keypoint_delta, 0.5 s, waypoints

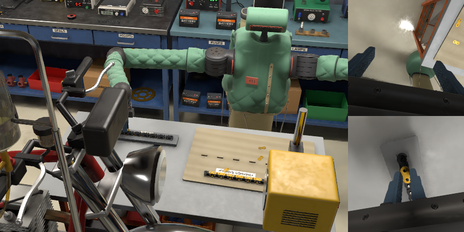R -245 1289 1608, 0 100 0, 19 0 98, 15. L 806 1062 1406, 0 100 0, -99 0 12, 110. Base. Camera 1342, -1 60 80, 100 1 0

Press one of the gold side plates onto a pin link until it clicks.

R502501499502500514496500485 L500500500 B500500500
